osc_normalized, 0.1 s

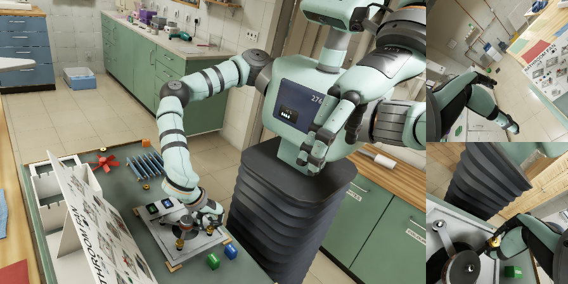R 375 -10 904, 0 0 -100, -88 48 0, 16, tips 13 20 105, 13 60 106, 5 37 62. L 509 268 1369, 0 0 -100, -100 0 0, 81, tips 13 10 103, 18 -89 104, 3 -90 105. Base. Camera 797 367 1512, -62 -60 -51, -75 65 14

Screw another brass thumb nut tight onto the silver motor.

[0.000, 0.000, 0.000, -0.012, 0.005, 0.023, 0.62, 0.000, 0.000, 0.000, 0.000, 0.000, 0.000, 0.000, 0.000, 0.000, 0.003, 0.000, -0.001, 0.000, 0.000, 0.000, -1.00, 0.000, 0.000, 0.000, 0.000, 0.000, 0.000, 0.000, 0.000, 0.000, 0.000, 0.000, 0.000]
